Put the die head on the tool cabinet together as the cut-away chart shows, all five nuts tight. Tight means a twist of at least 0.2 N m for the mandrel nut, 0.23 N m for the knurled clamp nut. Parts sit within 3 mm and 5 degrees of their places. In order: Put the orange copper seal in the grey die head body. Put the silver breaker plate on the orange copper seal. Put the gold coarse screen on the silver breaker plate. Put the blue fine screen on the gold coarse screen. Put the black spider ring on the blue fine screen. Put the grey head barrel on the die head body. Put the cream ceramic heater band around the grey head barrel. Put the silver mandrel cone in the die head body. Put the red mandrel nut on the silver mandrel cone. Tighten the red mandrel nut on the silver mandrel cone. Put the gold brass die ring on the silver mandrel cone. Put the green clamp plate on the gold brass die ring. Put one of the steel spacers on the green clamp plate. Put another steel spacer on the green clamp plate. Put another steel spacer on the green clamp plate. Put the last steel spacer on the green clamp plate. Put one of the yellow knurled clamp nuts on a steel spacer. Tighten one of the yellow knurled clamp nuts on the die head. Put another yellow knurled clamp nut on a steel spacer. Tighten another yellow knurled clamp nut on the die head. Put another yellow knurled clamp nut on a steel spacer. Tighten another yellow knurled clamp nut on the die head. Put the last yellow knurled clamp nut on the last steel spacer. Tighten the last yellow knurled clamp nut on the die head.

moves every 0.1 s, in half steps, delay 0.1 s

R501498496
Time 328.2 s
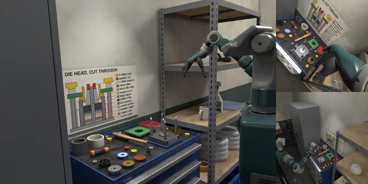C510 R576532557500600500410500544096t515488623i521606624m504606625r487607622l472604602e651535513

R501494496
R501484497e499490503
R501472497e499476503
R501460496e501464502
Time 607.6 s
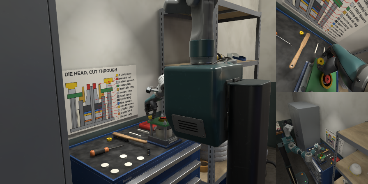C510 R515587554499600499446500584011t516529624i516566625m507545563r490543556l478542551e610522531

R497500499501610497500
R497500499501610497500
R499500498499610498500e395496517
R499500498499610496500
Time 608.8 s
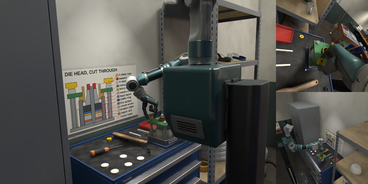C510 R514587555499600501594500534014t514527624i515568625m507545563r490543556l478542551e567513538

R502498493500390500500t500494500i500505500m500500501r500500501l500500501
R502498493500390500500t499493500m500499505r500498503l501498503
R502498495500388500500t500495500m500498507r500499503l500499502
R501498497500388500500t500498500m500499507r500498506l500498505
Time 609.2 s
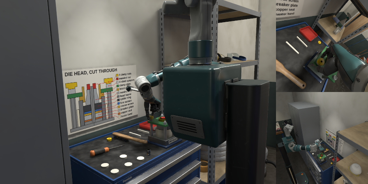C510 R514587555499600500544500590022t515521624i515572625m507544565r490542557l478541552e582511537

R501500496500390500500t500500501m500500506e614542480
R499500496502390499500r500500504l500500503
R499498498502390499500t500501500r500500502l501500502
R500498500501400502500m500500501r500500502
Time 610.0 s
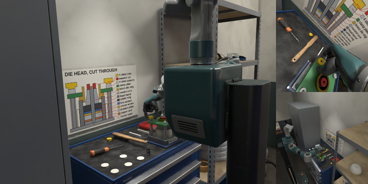C510 R515587554501600500411500546023t515520624i515573625m507543574r490541565l479539559e616522528

R499498498498428501500
R499500498499426503500e484518510
R499498498501424502500e478528515
R501498496501430502500t500503500i500497500
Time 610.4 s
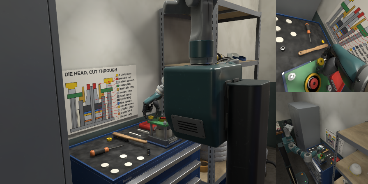C510 R514587555500600500400500496023t515520624i515573625m507543574r490541565l478539559e613525530

R501498496500460500500t500504500i500496500
R501498496500488500500t500504500i500496500
R500498494500502500500t500504500i500496500
Rt500503500i500496500
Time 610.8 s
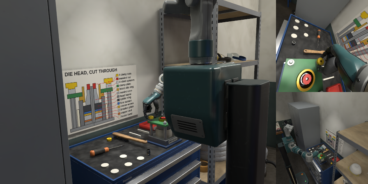C510 R514587555500600500404500471018t515524624i515570625m507543574r490541565l478539559e610526531

R501500497500504500500t500503500i500496500
R499500498500504500500t500499500i500496500
Rt501509498i501491498
Rt503524493i504477492m500500498r500500498l501500498
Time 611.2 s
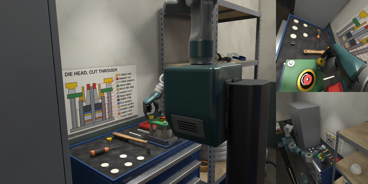C510 R514587554500600500403500474014t515526624i515567625m507543574r490541565l478539559e611526531

Rt504537484i506466483m500500497r500500497
Rt505538483i507465482m500500497l501500497
R501498496t505538483i506464482m500500497r500500497
Rm500500497r500500497l500500498
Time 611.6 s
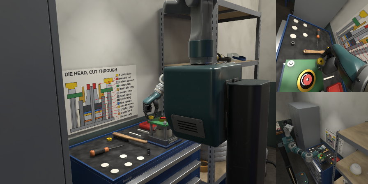C510 R514587554500600500403500474010t515528624i516565625m507543571r490541563l479539556e611526531

R501498496500510500500m500500497l500500498
R501498497500538500500m500500497r500500497l500501498
R501500497502564499500
R501498496502574499500m500500497r500501497l500501498
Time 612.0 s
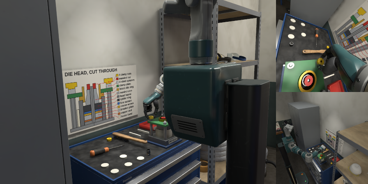C510 R514587554500600500401500485010t515528624i515564625m507543567r490540560l479540554e613526530

R501498496500576500500
R499500496498576501500
R499500496500576500500m500501498r499501499l500501499
R499498496500576500500
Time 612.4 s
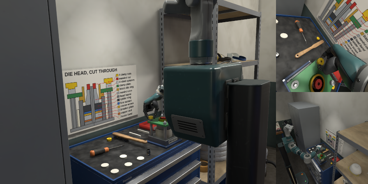C510 R514587554500600500407500538010t514529624i515565625m507543564r490541557l479541552e617526528

R499498496500576500500e477494513
R499498496500578500500m500501500r500501499l500500499
R499498498502578499500
R499498498502578499500e439488525
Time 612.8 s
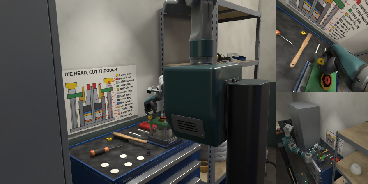C510 R514587554499600500446500584011t512529624i516565625m507545563r490542556l478542551e609525532

R499498498500570500500t510537483
R502498499500544500500
R501498497t513538483
hold
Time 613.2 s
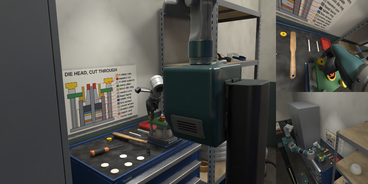C510 R514587554499600500482500598011t509529623i516564625m507545563r490543556l478542551e601523535

R501498497
R501498497499508498500t514538482
R501498497499530498500
R499498498500550500500
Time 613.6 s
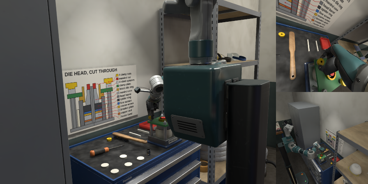C510 R514587555500600500487500599011t510528624i516564625m507545563r490543556l478542551e598523536

R499498498500560500500e441494513
R501498497500558500500t515539482
R501498497499538498500
Rt518539481
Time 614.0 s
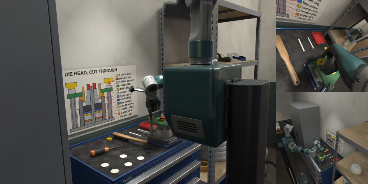C510 R514587555499600500522500597011t508528623i517564625m507545563r490543556l478542551e590522538

hold
hold
R501498496500504500500t515529489i503474489
Rt505509498i500492498
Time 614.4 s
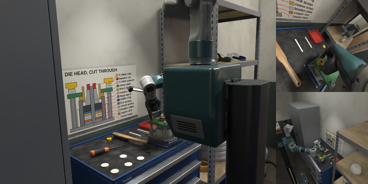C510 R514587555500600500528500596011t508529623i517564625m507545563r490543556l478542551e588522538

R501498497500504500500t500499500i501500500
R502494495500506500500i501501500
R502476495500504500500t501499500i501502500
R503458501500496500500t501501500
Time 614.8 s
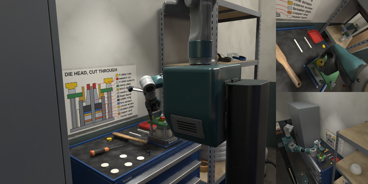C510 R514587555500600500531500595015t507526624i517566625m507545563r490543556l478542551e588522538

R514458520500474500500t501496500i501503500m500500501
R527474544500450500500t504495500i499505500m500499505r500498503l500499501
R538492563500430500500t505493500i498508500m500498507r500498506l501498505
R543506572500420500500t505497501i498504500m499499507r500499505l501499504
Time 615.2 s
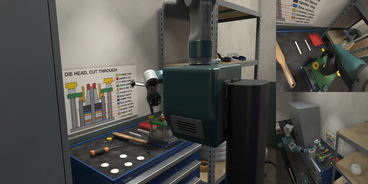C510 R517580560500600500514500599019t509523624i517569625m507545565r490542556l478541551e597521536

R546512575503418501500t504498501i499502500m499500506r500500503l500499503
R546514573503418501500i499501500r500500502l500499504
R541514566501424502500r500500502
R535512562501432502500m500500501r500500502l501500503
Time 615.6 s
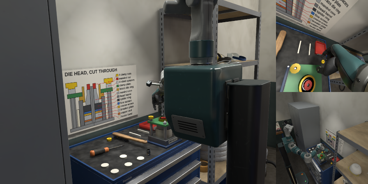C510 R526582575501600499457501590024t514519625i516574625m506544573r490541562l478539556e616525528

R532512559501436502500r500500502
R533514556501438502500r500500502
R532516552503440501500l500500501
R531528550503442501500t500499500i500501500r500499501
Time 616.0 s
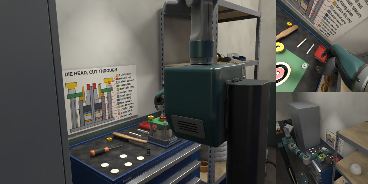C510 R534585588501600499421501561025t515519625i515575625m506543574r490541565l479539559e619527526

R529554551503442501500
R525580546501448502500
R517600530501464502500
R509598512503480501500
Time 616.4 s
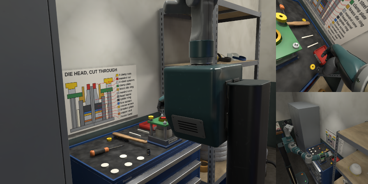C510 R540596599500600499403500525026t515518625i515575625m506543574r490540566l478539560e611531531

R504576501502490499500
R503548497e475522507
R501524496e484508504
R499508496
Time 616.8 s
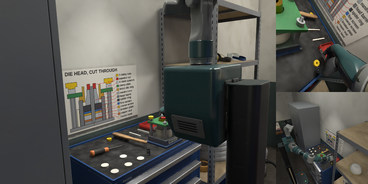C510 R541613602500600499401500516026t515518625i515575625m506544574r490540566l478539560e604537534

hold
hold
R501498496
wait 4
R500496494
hold
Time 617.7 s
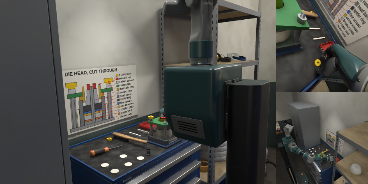C510 R541614602500600500401500516026t515518625i515575625m506544574r490540566l478539560e603537534

hold
hold
R497512499
R497528499
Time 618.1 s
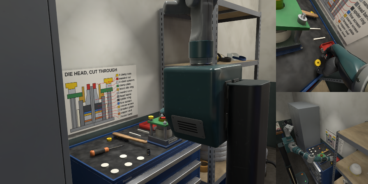C510 R541614601500600500401500516026t515518625i515575625m506544574r490540566l478539560e603537534

R497534499
R499526498t500504500i500498500
R501514496t500509500i500492500
R501504496t500513500i500489500
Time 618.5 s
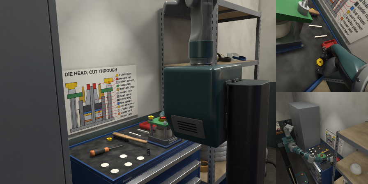C510 R541620602500600500401500516025t515519625i515575625m506543574r490540566l478539560e600541534

Ri500488500
Rt500504499i500496499
Rt502511496i502489496m500500497r500501498l501500498
R501500496t502520493i503482493r500500497
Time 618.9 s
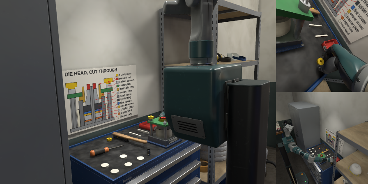C510 R541621602500600500401500516014t514527625i515567626m506544574r490540566l478539560e600541534

Rt503521493i503482494m500500497r500500497l501500497
Rt502521493i502481494m500500497r500500497
R501486496m500500497r500500497l501500497
R500466494500498500500m500500497r500500497
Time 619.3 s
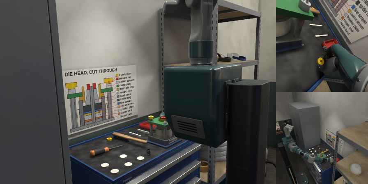C510 R541621602500600500401500516011t514529624i515566625m506544569r490540562l479539556e601541534

R496444484501486502500t503520494m500500497r500500497l500500498
R492426467501466502500m500500497r500501497l500500498
R485414448500446500500e503470501
R483406436499432498500m500500497r500501498l500501498e494468502
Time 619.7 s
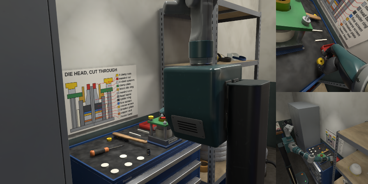C510 R540609598499600500400499499011t515529624i515567625m506544566r490540558l479539553e604536534

R481400430500422500500e484472508
R482398428500418500500e476476511
R480398428499418498500m500501499r499501499l500501499e470474511
R479400431499420498500e463470509
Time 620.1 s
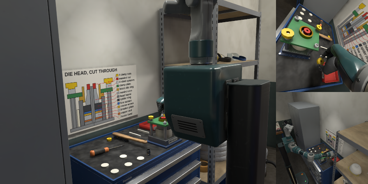C510 R536589584500600501415500447011t515529624i515567625m506544563r490541557l479540552e602529535

R480424435497426499500
R484468444497438499500r500502499l500501499
R490510461497458499500
R497532480497478499500
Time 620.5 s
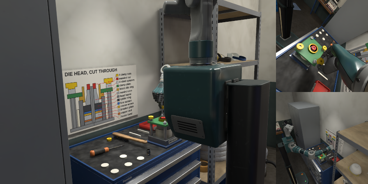C510 R532578573500600501450500414012t515529624i515567625m506545563r490543556l478542551e596527536

R500532494
R499520498
hold
hold
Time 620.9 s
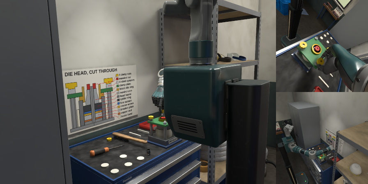C510 R532583572500600500455500411012t515529624i515567625m506545563r490543555l478542550e595529537

hold
R501500497503500501500
R502502499503500503500
R502506499503500503500
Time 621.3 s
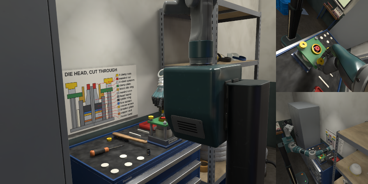C510 R532583572500600500455500411012t515529624i515567625m506545563r490543555l478542550e595529537

R499508498
R499508496
R499508496
hold
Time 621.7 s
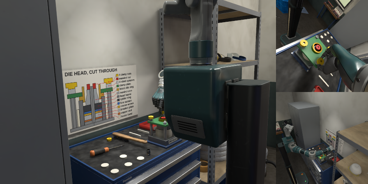C510 R532585572499600501455501411012t515529624i515567625m506545563r490543555l478542550e595529537

hold
R499502496500546500500
R498500494500592500500t502521493i504480493e584496474
R502500495500614500500
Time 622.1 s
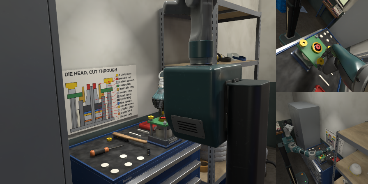C510 R532586572499600502445501416012t516528624i515566625m506545563r490543555l478542550e598530536

R501500496500616500500
R501500496501608502500
R501500496501600502500
R499500496501592502500
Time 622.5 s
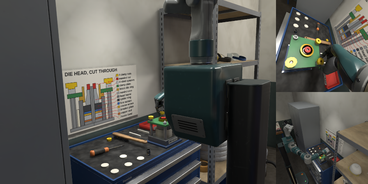C510 R532586572501600502402501481011t512529624i517565625m506545563r490543555l478542550e617529528

R499500496501586502500t506522493i501481494
R499500496501580502500
R499502496500580500500
R499502496500582500500
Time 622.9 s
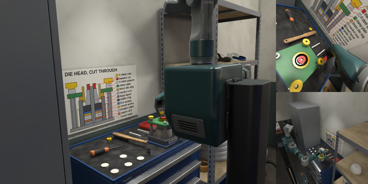C510 R532586572501600501409501542011t513529624i516566625m506545563r490543555l478542550e625528523

R499500496502584499500
R499500496500590500500t506522493
R499502496500598500500
R499502498499606498500
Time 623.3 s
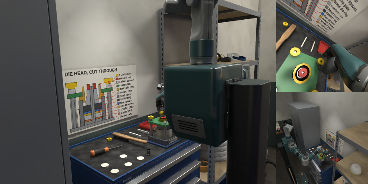C510 R532586572501600500450501586011t513529624i515566625m506545563r490543555l478542550e623529524

R499502498499612498500
R499502498499616498500
R501500497499616498500
R501500497499616496500
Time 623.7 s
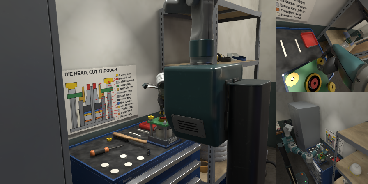C510 R532586572500600499526501597012t514528624i515565625m506545563r490543555l478542550e607531533

R501502497499616496500
R501502497497616499500
R501502496497616499500t506521493i503482494
R501500497499590498500t503510498i501491498
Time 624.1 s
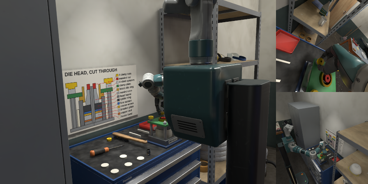C510 R532586572499600498588501547012t514528624i515565625m506545563r490543555l478542550e589532538

R501498497499548498500t500499500i500499500e462438501
R501500497498488501500i500501500e490440497
R501498496500432500500t500498500i500501500
R500498494500398500500t500498500i500502500
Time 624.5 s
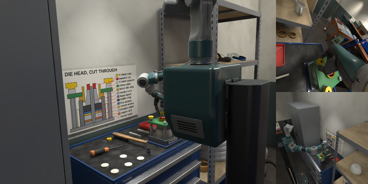C510 R532586573499600499599501513014t513527624i515567625m506545563r490543555l478542550e581520539

R502498493500388500500t499497500i500502500e576494487
R500498494502386499500t500494500i500505500m500499505r500499502l500499501
R500498494503386501500t501495500i500504500m500499506r500498506l501498505
R500498494501386502500m500500506r500498504l501498504
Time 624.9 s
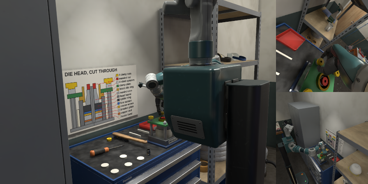C510 R532586572500600499562500579019t513523624i515571625m506544564r490543556l478542551e596518536

R501498496501386502500t501500500m500500506r500498507l501499506
R501498496501388502500m500500505
R501498497501392502500m500499503r500499505l500500504
R499498498501400502500m500500502r500500502
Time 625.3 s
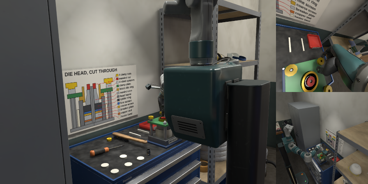C510 R532586572501600499484501599023t514520624i515573625m506543572r490540564l479539557e616524528

R499500498501412502500
R499500498499420503500
R500498500499422503500
R500496500499424503500
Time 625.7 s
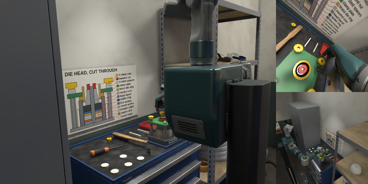C510 R532586571501600500426501568023t514521624i515573625m506543574r490540566l478539559e625527523

R502498499498424501500e486492507
R501498497500422500500
R499498498501416502500e460484525
R499500496501412502500
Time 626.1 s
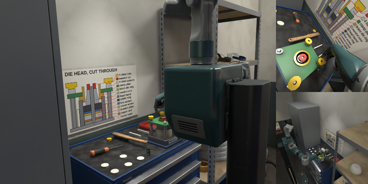C510 R532586572501600500402501519023t514521624i515573625m506543574r490540566l478539559e623526524

R499496498501402502500
R501498496500392500500e410488544
R499496496500386500500
R497496497500386500500
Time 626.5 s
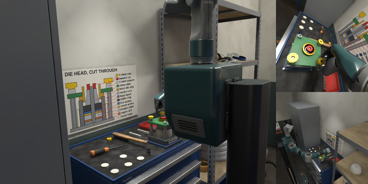C510 R533586572500600500413500451023t514521624i515573625m506543574r490540566l478539559e610523532

R501500496499386498500e380498533
R501500496501384497500
R501496496501384497500
R502498495501386497500e413494506
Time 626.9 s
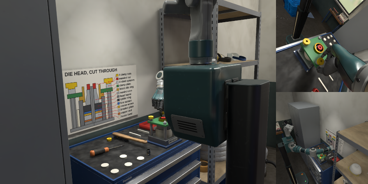C510 R532586572499600500477500403023t514521624i515573625m506543574r490540566l478539559e587522538

R503498497501386497500
R503498497501390497500t500502500i500499500
R502498495501422497500t500505500i500493500
R501498497501462497500i500490500
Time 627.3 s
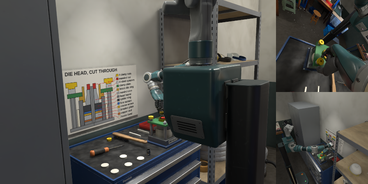C510 R532586572499600499554500416022t514521624i515573625m506543574r490540566l478539559e574521539

R504498499501488497500t500504500i500496500
Rt500504500i500496500
Rt500504500i500501500
Rt501506499i501493499
